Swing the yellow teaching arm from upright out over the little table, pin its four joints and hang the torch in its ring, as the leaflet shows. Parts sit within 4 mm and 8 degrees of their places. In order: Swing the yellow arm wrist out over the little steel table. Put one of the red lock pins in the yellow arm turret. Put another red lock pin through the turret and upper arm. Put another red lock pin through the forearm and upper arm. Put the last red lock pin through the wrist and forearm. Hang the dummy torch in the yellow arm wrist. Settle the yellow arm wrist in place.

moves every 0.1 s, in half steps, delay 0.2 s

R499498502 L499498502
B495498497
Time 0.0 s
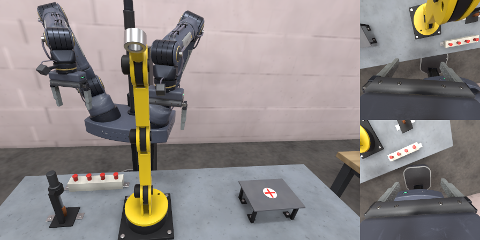C527 R405572409500600500401500513110e364497474 L491575387500600500401500513110e510499462

R499500502 B482494491
B467490484
B458487479
B458487479
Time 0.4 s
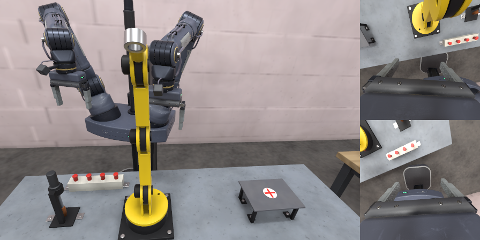C527 R402572416500600501401500516110e362497482 L488575392500600500401500516110e508499467

B467490483
R500502494 B482495491
hold
hold
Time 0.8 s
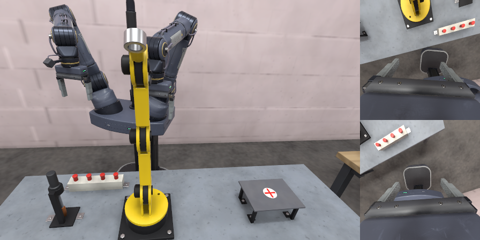C527 R395572433500600500402500520110e359497500 L480575406500600500402500520110e504499477

hold
hold
hold
hold
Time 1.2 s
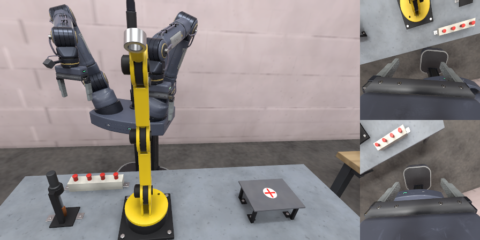C527 R396572432500600500402500520110e359497499 L480575404500600500402500520110e504499477

hold
R491500503 L505498497492496500460
R477500506 L511498493483494501460
R456500507 L518496489473490500460
R439500508 L523494486466486500460
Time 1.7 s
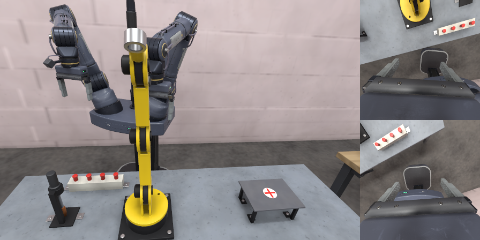C527 R395572432500600500402500520110e358497501 L481575404500600497402501519110e505499480

R428500509 L526492483462486501460
R426500509 L526490483461488503469
R432500508 L524490482461488503500
R443500508 L522488482460490502500
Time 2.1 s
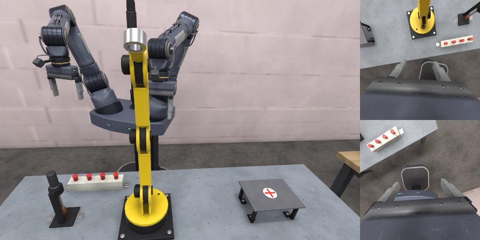C527 R382572434500600500402500520110e355497506 L486574400501596473401503510056e507498491

R461500505 L523486480460490502500
R476498503 L523484480461490503500
L524482478461492505500
L522480475460494507500
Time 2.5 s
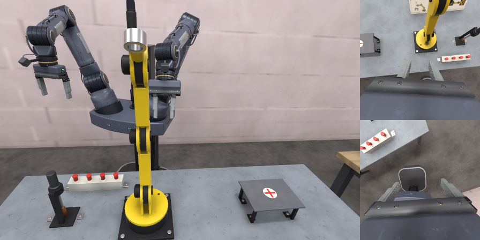C527 R372573435500600500402500520110e353498509 L490572396502587450400503502047e508499498

L522478475462494509500
L520478475461494511500
L521474473460496513500
L517472472464498516500
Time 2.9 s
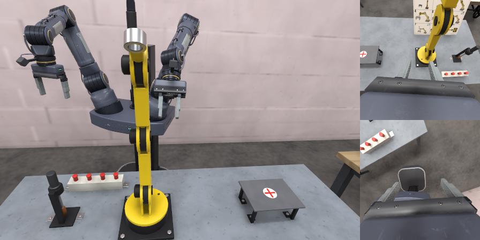C527 R371572435500600500402500520110e353498509 L495569391501570428400498496047e508499505

L516468469465500518500
L514468469464500520500
L514464467466502523500e489494474
L512462468469504526500e501498469
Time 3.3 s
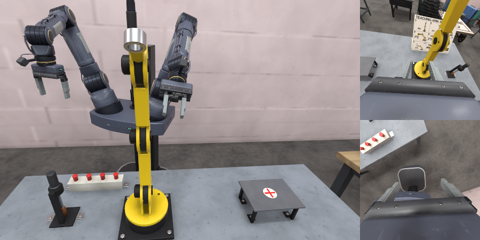C527 R371572435500600500402500520110e353498509 L499563385496549413401486496047e505498505

R499498502 L509460465472506529500
L509458463472508529500
L508456461474510530500
L506454460478512531500
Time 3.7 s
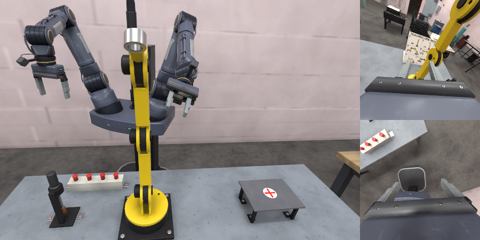C527 R371572435500600500402500520110e353498509 L501555376486524404406465505047e505498497

L502452461482516532500
L498450460482518532500
L496448459484520531500
L495446456487524529500
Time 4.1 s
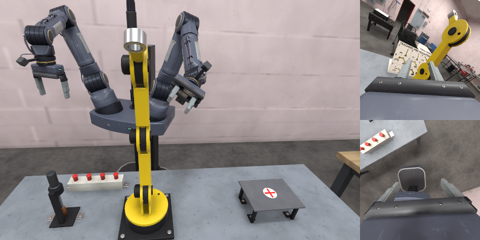C527 R371572435500600500402500520110e353498509 L502547368475507404416449518047e506498489

L493444456491526529500
L492444458494528527500
L488442459494532525500
L486444458495534522500
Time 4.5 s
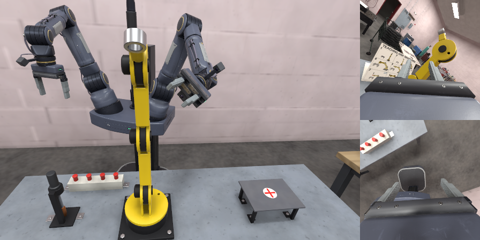C527 R371572435500600500402500520110e353498509 L501536359459491409433435536047e509501478

L484446457498534520500
L481444459500534519500
L479444460502536520500
L478444462505536518500
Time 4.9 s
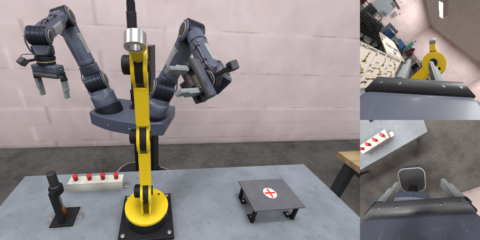C527 R371572435500600500402500520110e353498509 L498523348439480423458426552047e512508461

L481446461505534518500
L482450465505530516500
L485462472505524512500
L490474484504516508500
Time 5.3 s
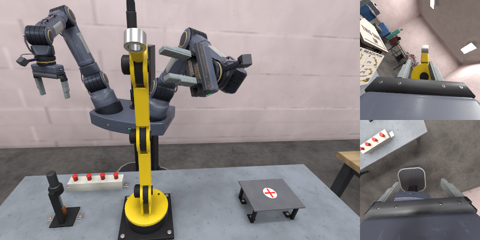C527 R371572435500600500402500520110e353498509 L494514341426475438479420557047e513515450

L495486494501506504500
hold
hold
hold
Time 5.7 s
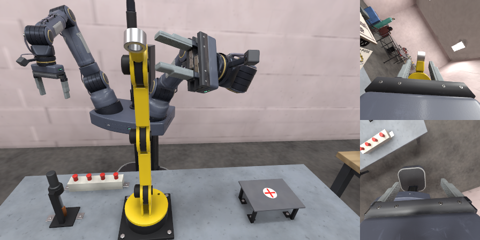C527 R371572435500600500402500520110e353498509 L492508336420472447492418556047e513522441

hold
hold
L499496504
R499498504 L498496506
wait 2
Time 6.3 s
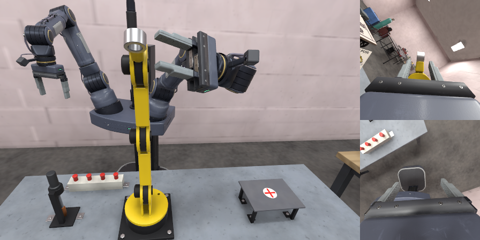C527 R371572435500600500402500520110e353498510 L492508336420471447492418556047e513522442

hold
L492494500
L485490493
R497500503 L474488488
L468486482
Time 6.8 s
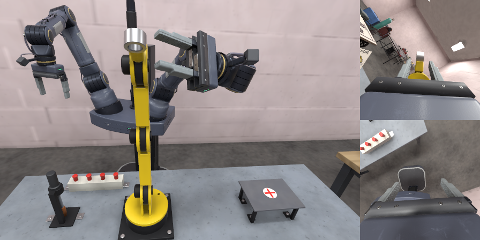C527 R371572435500600500402500520110e353498510 L492508336420471447492418556047e513522441

L463484478
R499498502 L463484478
L472488483
L480492490
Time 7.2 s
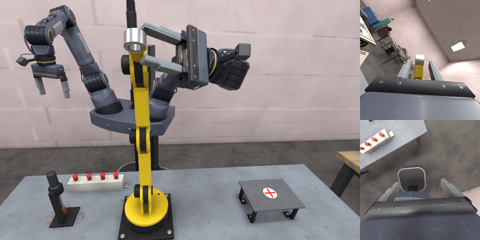C527 R371572435500600500402500520110e353498510 L486505332420472447492418556047e510523439

L490494497
L496496501
hold
L499498502498502499460
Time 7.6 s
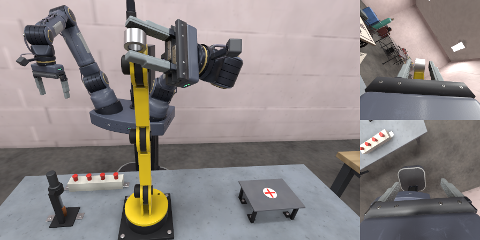C527 R371572435500600500402500520110e353498510 L482504329420472447492418556047e508524436

L499498504498502499460
L499498504500500500460
hold
L499498504500500500460
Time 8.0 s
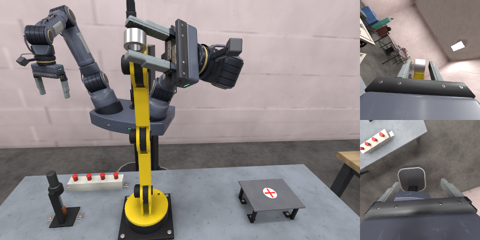C527 R371572435500600500402500520110e353498510 L482504329420471447492418557047e508525436

hold
hold
hold
L503498503500496500500
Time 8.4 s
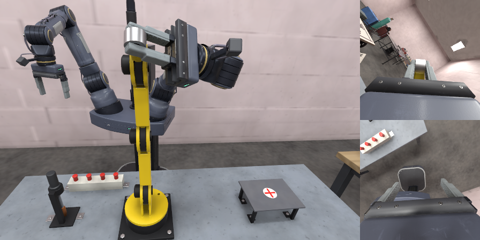C527 R371572435500600500402500520110e353498510 L482504329420471447492418557024e508525436

L511498504500488500500
L522498505502476501500
L532498506502466501500
L535498509502462501500
L536498513502460501500
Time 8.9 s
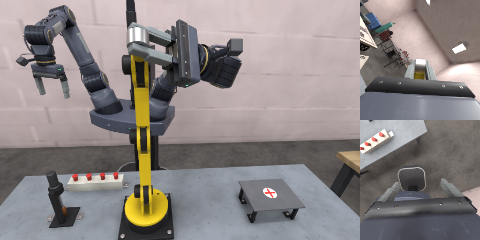C527 R371572435500600500402500520110e353498510 L483504329425471441488419557024e508521439

L536496518500460500500
L535496521501460498500
L532498525503460499500
L532498527503460499500
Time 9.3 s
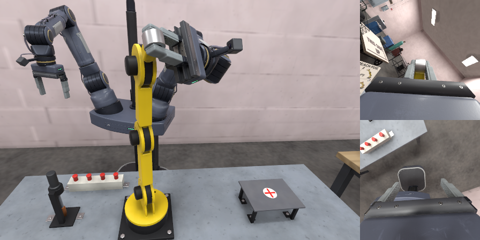C527 R371572435500600500402500520110e353498510 L491504331447470421471419550024e508509455

L529498528503462499500
L527496529502462501500
L526496531502460501500
L523494532502460501500
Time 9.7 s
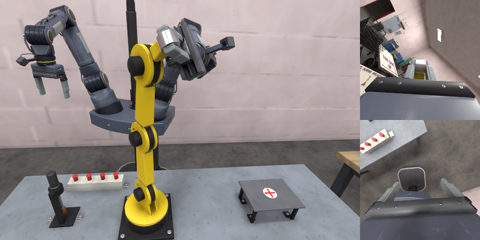C527 R371572435500600500402500520110e353498510 L498504335471470409458419540024e507504466

L522494536502462501500
L520494538504462501500
L517494539504462501500
L515496540502460501500
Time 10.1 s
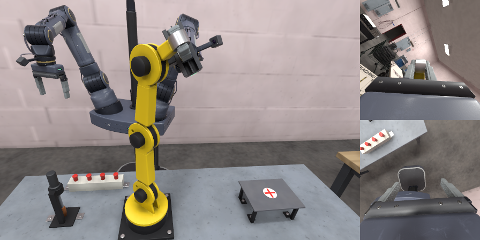C527 R371572435500600500402500520110e353498510 L502504340495470405449419529024e505501471

L515496540501460503500
L513496540501460503500
L508496540501460503500
L506496542501460503500
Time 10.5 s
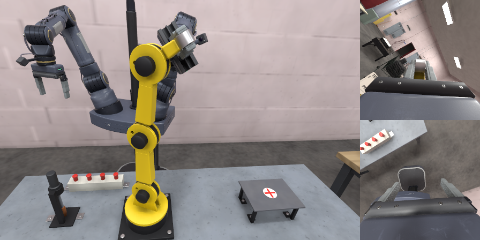C527 R371572435500600500402500520110e353498510 L506504347525470408443419511024e502499476

L503498539501464503500
L501498532501472503500
L499498523502482501500
hold
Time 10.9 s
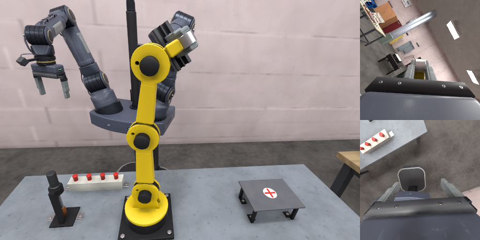C527 R371572435500600500402500520110e353498510 L507504353546471416442418497024e501499475

hold
hold
L513500506500500506500
L533506508499500510500
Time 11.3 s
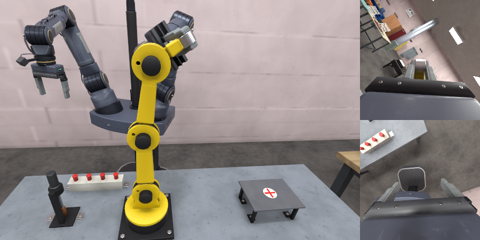C527 R371572435500600500402500520110e353498510 L507504356553471420443418492024e500499474

L565518514498500520500
L591528518496500526500
L602538521497498530500
L602546521494498532500
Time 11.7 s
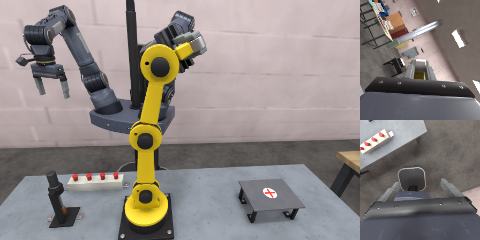C527 R370572435500600500402500520110e353498510 L515507357555475420452413493024e501499476

L600550521494498532500
L598554520494498532500
L597558519494498532500
L591562518496498534500
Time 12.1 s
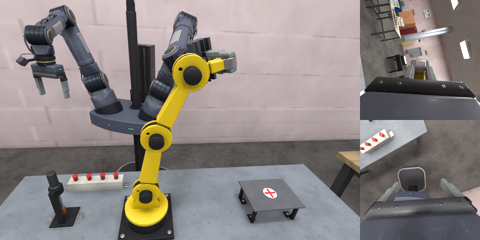C527 R370572435500600500402500520110e353498510 L538519360560488421476403497024e505499481

L588570515496498534500
L586576514496498534500
L581580515496498534500
L577584515496498534500
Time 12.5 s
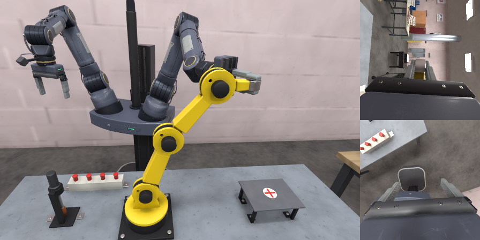C527 R371572435500600500402500520110e353498510 L553531362561499421497400500024e505499480

L571586514496496534500
L565588512496496532500
L561594513496496534500
L553596510496498532500
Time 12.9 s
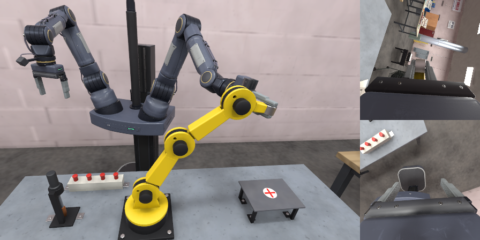C527 R371572435500600500402500520110e353498510 L569551365560512421525403504024e508502472

L545600510496498532500
L539602508496498532500
L533602508496498526500
L529600509498498518500
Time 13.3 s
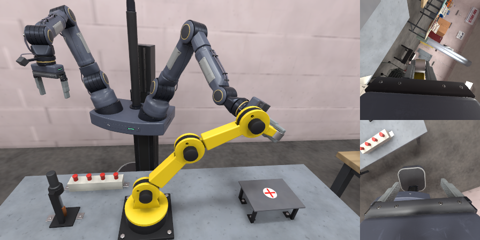C527 R371572435500600500402500520110e353498510 L578569366556522420545411506024e513506467

L525598508501498503500
L522590505503498484500
L518562503505498470500
L511528504507498463500
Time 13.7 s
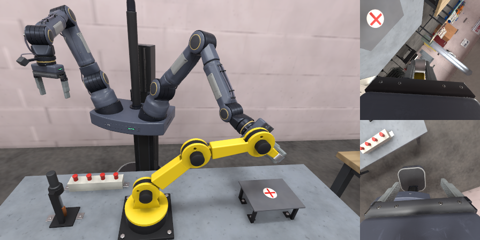C527 R371572435500600500402500520110e353498509 L585592367554527420554416508024e525518458

L505498504507498456500
L501486503507498456500
L499480502508498454500
L497478501507500456500
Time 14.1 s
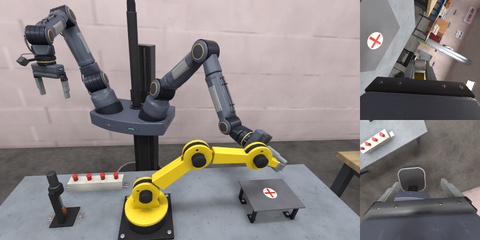C527 R371572435500600500402500520110e353498509 L588595368559517421534406505024e526522453

L494478498507500458500
L492478498506500460500
L490482497506500468500
L490486499503500478500
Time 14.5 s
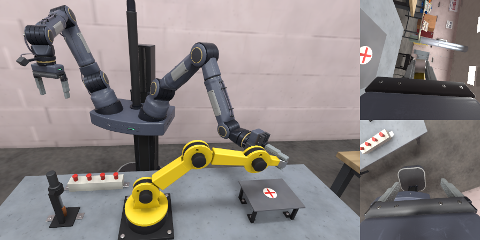C527 R371572435500600500402500520110e353498510 L590591368562503421506400501024e524525448

hold
hold
hold
hold
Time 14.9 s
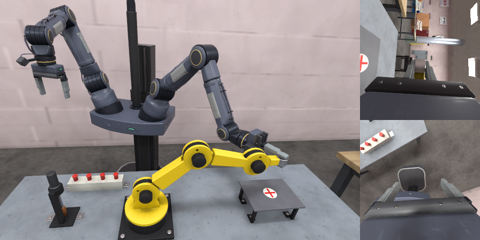C527 R371572435500600500402500520110e353498510 L589590368562499422497400499024e524526446

hold
L492496498
L493500496
L495502496
L496502499501500498500
L496500499
L494496498499500497522
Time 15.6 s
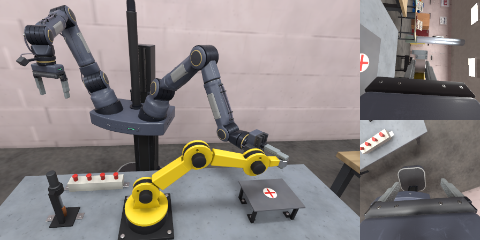C527 R371572435500600500402500520110e353498509 L589592368562499421498400500024e525527446

hold
L494494500
hold
hold
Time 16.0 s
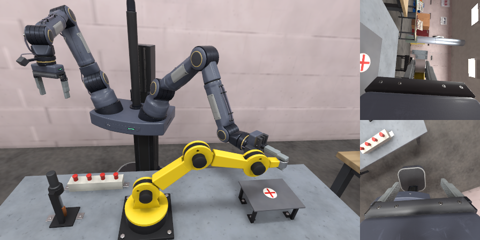C527 R371572435500600500402500520110e353498510 L589592368562499421498400500032e525527446

L499494502501500498500
L499496504
L497496518e494494500
L491496537
L485496556501502498500
